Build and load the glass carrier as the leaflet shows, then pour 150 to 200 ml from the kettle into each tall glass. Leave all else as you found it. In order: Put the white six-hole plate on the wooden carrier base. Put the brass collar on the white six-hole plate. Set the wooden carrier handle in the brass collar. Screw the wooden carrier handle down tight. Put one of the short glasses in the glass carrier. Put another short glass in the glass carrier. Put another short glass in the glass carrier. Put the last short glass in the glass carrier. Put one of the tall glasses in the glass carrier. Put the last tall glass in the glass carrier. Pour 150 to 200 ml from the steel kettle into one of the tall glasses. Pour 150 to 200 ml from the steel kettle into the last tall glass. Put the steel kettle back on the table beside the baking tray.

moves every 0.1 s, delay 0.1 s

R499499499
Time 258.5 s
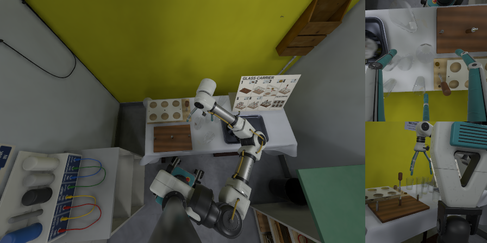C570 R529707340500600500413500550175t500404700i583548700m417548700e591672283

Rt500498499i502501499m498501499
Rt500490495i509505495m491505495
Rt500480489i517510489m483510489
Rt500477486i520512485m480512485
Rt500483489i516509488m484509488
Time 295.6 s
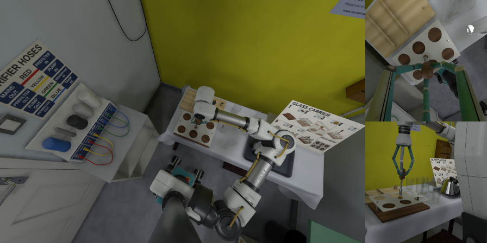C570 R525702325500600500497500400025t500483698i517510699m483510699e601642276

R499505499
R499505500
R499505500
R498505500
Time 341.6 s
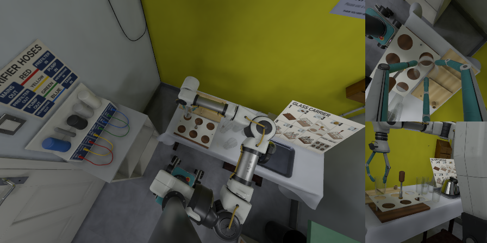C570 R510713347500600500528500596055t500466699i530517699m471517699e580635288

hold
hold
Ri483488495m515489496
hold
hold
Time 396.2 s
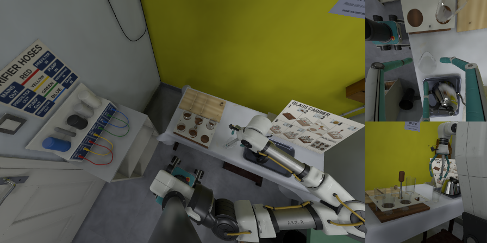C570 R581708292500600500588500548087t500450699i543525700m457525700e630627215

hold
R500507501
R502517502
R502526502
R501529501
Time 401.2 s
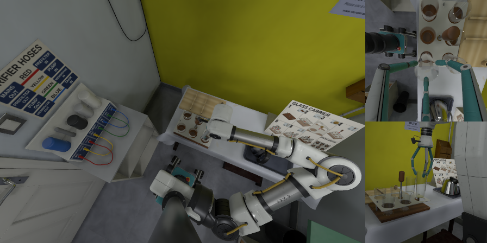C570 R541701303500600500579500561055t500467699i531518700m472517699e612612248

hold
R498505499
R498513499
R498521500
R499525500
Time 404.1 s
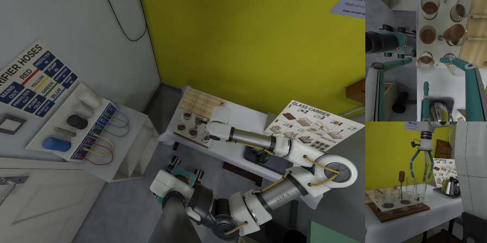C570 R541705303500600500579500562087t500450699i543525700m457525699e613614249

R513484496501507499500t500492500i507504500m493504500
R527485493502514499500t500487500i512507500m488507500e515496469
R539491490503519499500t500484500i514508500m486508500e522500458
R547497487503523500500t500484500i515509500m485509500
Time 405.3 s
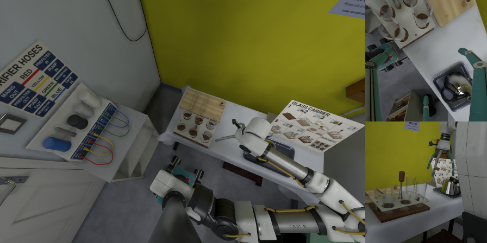C570 R582701293503599510600497499175t500391692i594554692m406554693e629623209

R551499485504525500500t500484491i514508490m486508490
R550497486505524500500t500490495
R550498486505524501500
R550498486506524501500m499501499e502528455
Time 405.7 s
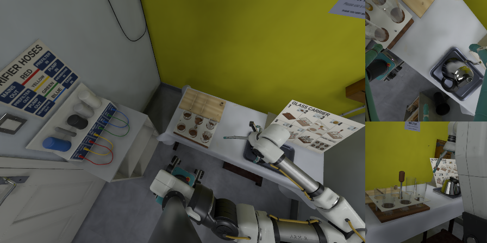C570 R597701289505599513597498475175t500376683i607562683m393561683e631629198

R551500485506525501500e500528457
R551499485506525501500e498526460
R551499485506525502500
R550498486506524502500
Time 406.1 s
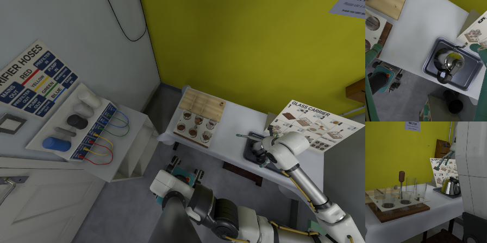C570 R614701284507598518586503449175t500376683i608562683m393562682e631638184

R551498486506524502500
R551498486506524502500
R551500486506524501500
R544510487506521501500
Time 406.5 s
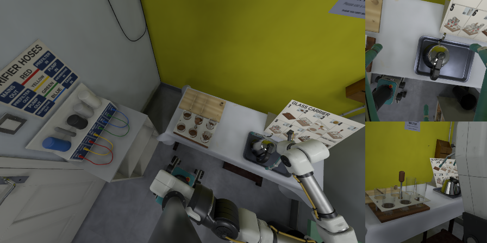C570 R631701280510597523569510428175t500376683i608562683m393562682e629646174

R534521489506517500500
R521528493505511499500
R509529496
R502521498
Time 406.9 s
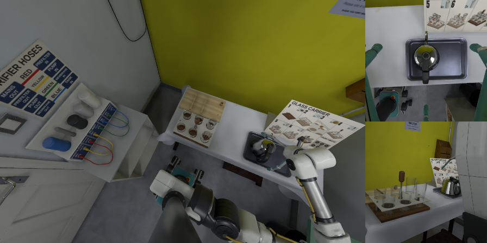C570 R642709277514595527555515418175t500376683i608562683m393562682e627654167

R499512499501500499500
hold
hold
hold
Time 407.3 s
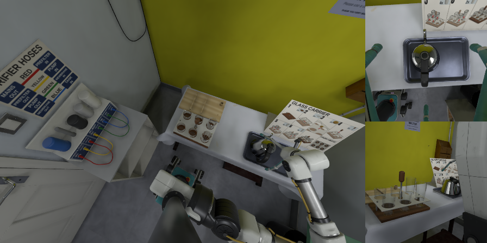C570 R642712277514595527555515418175t500376683i608562683m393562682e627655166

R499499500
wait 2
R498506503501500500500
R498514506501499500500
R499525509
R501533510
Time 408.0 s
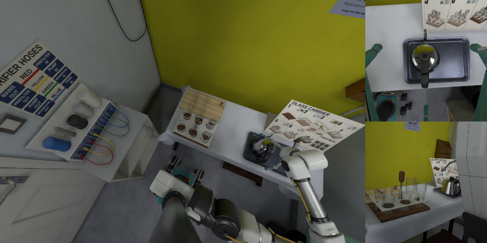C570 R642715278514595528555516418175t500376683i608562683m393562682e627655167

R503538512
R503540512
R505534513
R505525513
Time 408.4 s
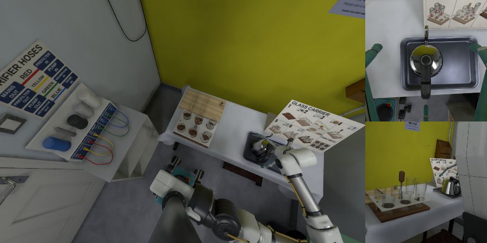C570 R643727282514595528555516418175t500376683i608562683m393562682e628655171

R505515512
R503507509
hold
hold
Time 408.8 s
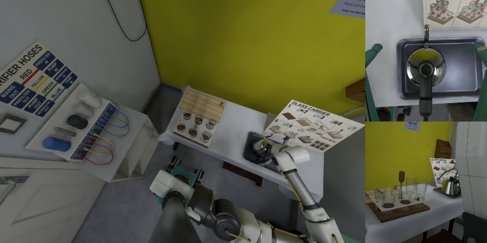C570 R645733286514595528555516418175t500376683i608562683m392563682e630654174

R499499501
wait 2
Rt500506502i494497502
Rt500512507i490494507
Rt500513508i490494508
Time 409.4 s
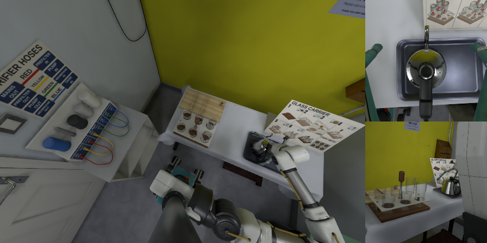C570 R646733286514595528555516418175t500380684i604560684m391563681e630654175

Rt500510507i490494509
Rt500510507i488493509
Rt500513508i487493509
Rt500514506i488493506
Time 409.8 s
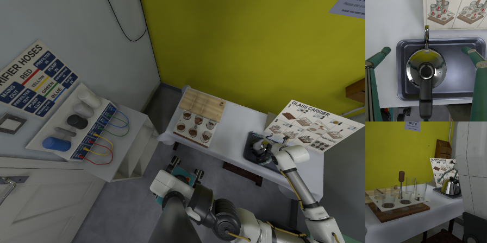C570 R646733286514595528555516418175t500395695i590552696m391563681e630654175

Rt500514503i488493503
Rt500511501i490494501
Rt500512500i491495500
Rt500511500i491495499
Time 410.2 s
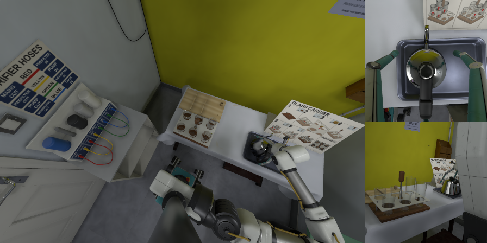C570 R646733286514595528555516418175t500413700i575543700m391563681e630654175

Rt500511500i492495499
Rt500511500i491495500
Rt500511500i490494500
Rt500511500i490494500
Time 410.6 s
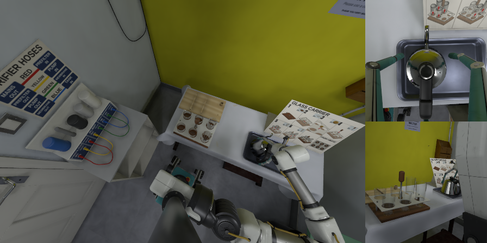C570 R646733286514595528555516418170t500427700i565537700m391563681e630654175

Rt500511500i490495500
Rt500511500i490494500
Rt500511500i490494500
Rt500506500m510494506
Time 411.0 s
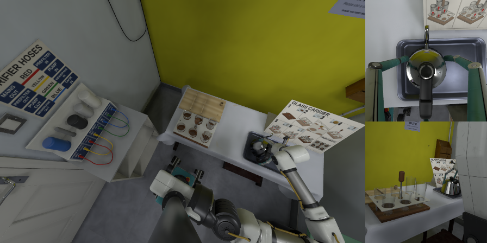C570 R646733286514595528556516418151t500441700i552530700m391563681e630653175

Rt500523498i470483497m530482515
Rt500540493i450471489m551470519
Rt500546491i443467485m558466519
Rm558465519
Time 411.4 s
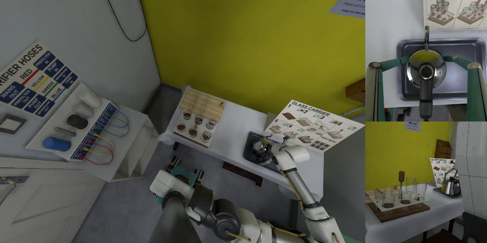C570 R646733286514595528556516418147t500443699i551530700m392563682e630653175

Rt500544492
hold
hold
R499498499
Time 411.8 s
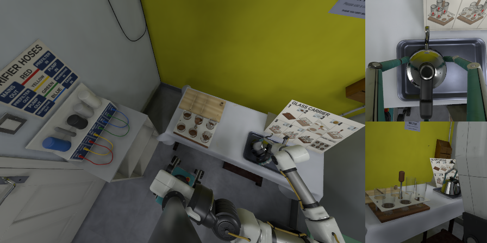C570 R646733286514595528556516418147t500444699i550530700m393564682e630653175

R499497499
R499495500
R499493500i443468484
R499489500
R499485499m555465518
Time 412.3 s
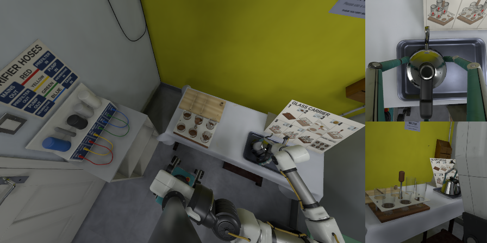C570 R645732286514595528556516418147t500444699i550530700m393563682e629654174

R498477500
R498468501501499500500
R496460500501498500500m556467519
R493451498500495499500
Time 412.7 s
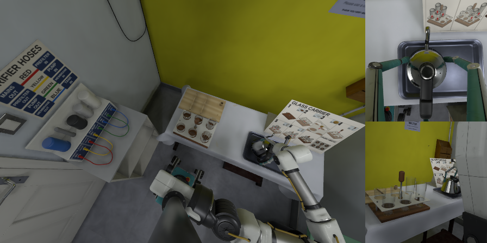C570 R645728286514595528556516418146t500444699i549531700m392563682e629653173

R488451497500491499500
R484454496500485499500
R480465496500481500500
R478472496500479500500
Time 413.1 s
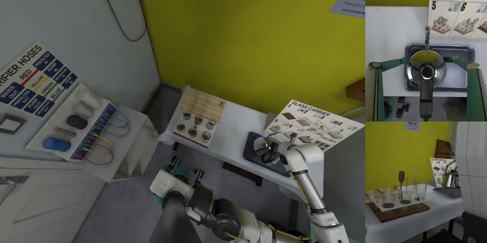C570 R642715286512595530563516424146t500444699i549531700m392563682e628652172

R477477496500477500500
R477478496500477500500i445466484m556468519
R477480496500476500500
R477480496500477500500
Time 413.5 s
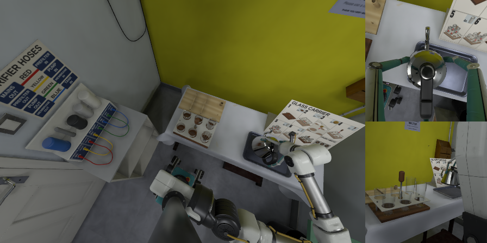C570 R635709285504595532579516441146t500444699i549530700m392563682e628652171

R477480497500477500500
R477480496500477500500
R475480496500476500500
R473481497500476500500
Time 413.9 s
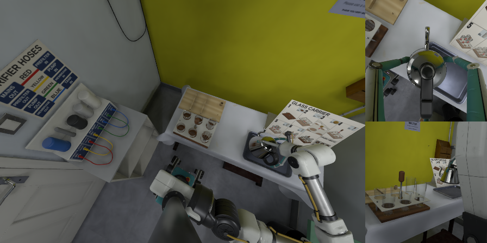C570 R627703284495595531593516467146t500444699i550530700m392564682e627651171

R470482499499477499500
R466484500499477499500
R462485502498477498500
R457487503498477498500e503485516
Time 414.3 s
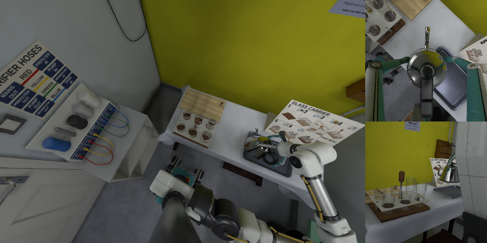C570 R617699284488595528599515492146t500444699i550530700m392564682e628648174

R453489504497478498500i444468484m554468519e504483520
R450491505497478497500e504482524
R448492506497479497500e503479528
R447493507497480497500e503479530
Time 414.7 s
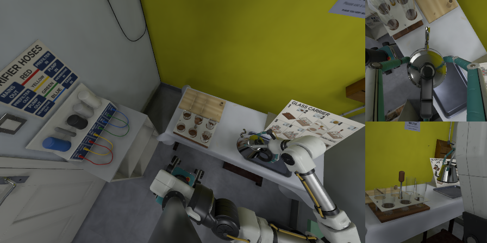C570 R603698285484596522598512517146t500445699i549530700m392564682e630642182

R446494508497481497500e502478533
R446494508497482497500e501478535
R449495507497483497500e499477535
R453495506497484497500e498480535
